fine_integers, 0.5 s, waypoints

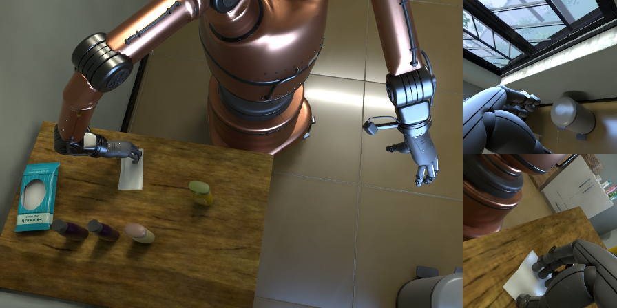R 80 -567 13, -1 0 -100, 51 86 -1, 32, tips 13 18 104, 18 63 105, 3 63 105, -10 59 102. L 606 -63 292, 0 0 -100, -100 0 0, 81, tips 13 10 103, 18 -89 104, 3 -89 105, -11 -90 102. Camera 628 -536 1131, -30 19 -93, 58 81 -2
8038,-56709,1260,-8198,-30228,96,3201,1255,1815,10425,1780,6254,10503,340,6299,10471,-1023,5855,10235,60648,-6250,29235,22213,-22213,-3,8060,1260,1027,10332,1776,-8898,10428,338,-8947,10526,-1057,-9014,10208

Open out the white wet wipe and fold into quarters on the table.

8213,-56488,1118,-8191,-30225,112,2767,1268,2111,10429,1784,6116,10503,359,6177,10494,-1021,5702,10232,60659,-6276,29226,22215,-22213,-3,8060,1259,1027,10332,1776,-8898,10428,338,-8947,10526,-1057,-9014,10208
